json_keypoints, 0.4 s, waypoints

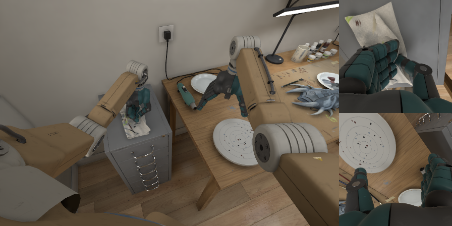R 639 25 164, 0 0 -100, 0 100 0, 156, tips 0 -96 181, 43 93 184, 14 93 184, -14 93 184, -43 93 184. L 542 427 25, -7 11 -99, 49 -86 -13, 0, tips 0 13 180, 43 -6 183, 14 -6 183, -14 -6 183, -43 -6 183. Camera 97 37 678, 60 27 -76, 42 -91 0
{"right": {"points": [639.5, 25.0, 283.8, 639.1, -63.5, 164.1, 639.3, 112.9, 163.6], "thumb": [0.0, -95.8, 180.6], "index": [42.7, 92.9, 183.7], "middle": [14.2, 92.9, 183.7], "ring": [-14.2, 92.9, 183.7], "little": [-42.7, 92.9, 183.7]}, "left": {"points": [550.3, 413.6, 144.5, 547.2, 418.6, 24.2, 537.5, 435.8, 26.8], "thumb": [0.0, 13.0, 180.1], "index": [42.7, -5.7, 183.4], "middle": [14.2, -5.8, 183.4], "ring": [-14.2, -5.8, 183.4], "little": [-42.7, -5.7, 183.4]}}

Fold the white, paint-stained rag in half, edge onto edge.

{"right": {"points": [639.8, 24.9, 283.7, 639.3, -63.7, 164.0, 639.6, 112.7, 163.4]}, "left": {"points": [555.0, 418.1, 177.3, 564.7, 408.0, 56.3, 538.6, 440.3, 58.6], "thumb": [0.0, 25.7, 180.2], "index": [42.7, -21.1, 183.7], "middle": [14.2, -22.1, 183.7], "ring": [-14.2, -22.1, 183.7], "little": [-42.7, -21.0, 183.7]}}
